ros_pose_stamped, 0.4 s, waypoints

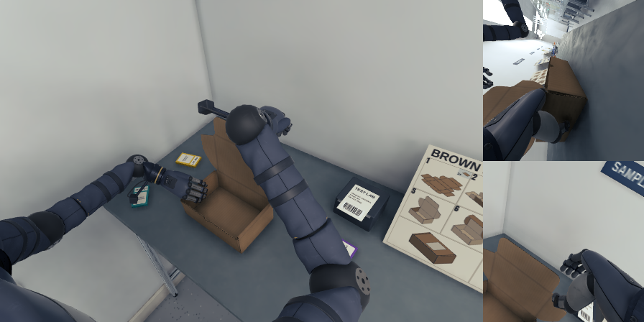R 625 -18 1171, 24 17 -96, 97 -6 23, 46, tips 15 16 124, 21 77 125, 4 78 125, -12 78 121, -27 80 109. L 585 213 877, 52 -37 -77, 30 92 -24, 4, tips 14 -40 122, 22 -58 123, 5 -59 124, -12 -61 122, -28 -64 110. Base. Camera 112 -276 1655, 61 39 -69, 47 -88 -9
right_pose: {position: {x: 0.6255, y: -0.0177, z: 1.1712}, orientation: {x: 0.712, y: 0.686, z: 0.147, w: 0.022}}
right_gripper: {position: 0.0463}
right_thumb: {thumb_x: 0.0145, thumb_y: 0.0164, thumb_z: 0.1237}
right_index: {index_x: 0.0210, index_y: 0.0775, index_z: 0.1251}
right_middle: {middle_x: 0.0036, middle_y: 0.0780, middle_z: 0.1251}
right_ring: {ring_x: -0.0124, ring_y: 0.0779, ring_z: 0.1215}
right_little: {little_x: -0.0274, little_y: 0.0803, little_z: 0.1090}
left_pose: {position: {x: 0.5853, y: 0.2134, z: 0.8765}, orientation: {x: 0.106, y: 0.934, z: -0.163, w: 0.298}}
left_gripper: {position: 0.0038}
left_thumb: {thumb_x: 0.0139, thumb_y: -0.0399, thumb_z: 0.1221}
left_index: {index_x: 0.0215, index_y: -0.0580, index_z: 0.1232}
left_middle: {middle_x: 0.0046, middle_y: -0.0593, middle_z: 0.1241}
left_ring: {ring_x: -0.0122, ring_y: -0.0613, ring_z: 0.1216}
left_little: {little_x: -0.0281, little_y: -0.0643, little_z: 0.1097}
base: {forward: 0.0000, left: 0.0000, turn_left: 0.000}

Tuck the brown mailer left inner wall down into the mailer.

right_pose: {position: {x: 0.6525, y: -0.0142, z: 1.1673}, orientation: {x: 0.760, y: 0.631, z: 0.151, w: -0.019}}
right_gripper: {position: 0.0468}
right_thumb: {thumb_x: 0.0146, thumb_y: 0.0165, thumb_z: 0.1237}
right_index: {index_x: 0.0210, index_y: 0.0774, index_z: 0.1251}
right_middle: {middle_x: 0.0036, middle_y: 0.0781, middle_z: 0.1251}
right_little: {little_x: -0.0275, little_y: 0.0811, little_z: 0.1088}
left_pose: {position: {x: 0.5850, y: 0.2116, z: 0.8657}, orientation: {x: 0.107, y: 0.932, z: -0.165, w: 0.305}}
left_gripper: {position: 0.0000}
left_thumb: {thumb_x: 0.0196, thumb_y: -0.0702, thumb_z: 0.1057}
left_index: {index_x: 0.0206, index_y: -0.0463, index_z: 0.1183}
left_middle: {middle_x: 0.0047, middle_y: -0.0525, middle_z: 0.1207}
left_ring: {ring_x: -0.0120, ring_y: -0.0563, ring_z: 0.1192}
left_little: {little_x: -0.0276, little_y: -0.0600, little_z: 0.1089}
